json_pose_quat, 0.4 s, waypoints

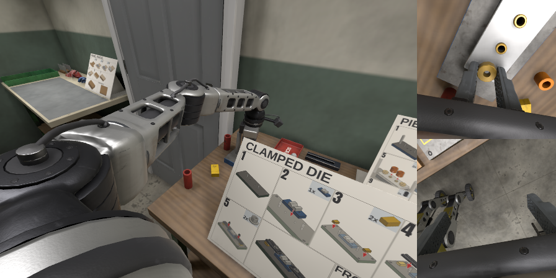R 305 -461 369, 0 0 -100, 0 -100 0, 110. L 565 409 71, 0 0 -100, -87 -49 0, 25. Base. Head 52 36. Camera 94 69 522, 50 64 -58, 79 -62 0
{"right": {"position": [0.305, -0.461, 0.369], "rotation": [0.000, 1.000, 0.000, 0.000], "gripper": 0.110}, "left": {"position": [0.565, 0.409, 0.071], "rotation": [0.001, -0.865, 0.503, -0.002], "gripper": 0.025}, "base": [0.000, 0.000, 0.000], "head": [0.904, 0.621]}

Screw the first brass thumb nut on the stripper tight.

{"left": {"position": [0.565, 0.408, 0.070], "rotation": [0.000, -0.861, 0.508, -0.001], "gripper": 0.040}, "head": [0.888, 0.618]}
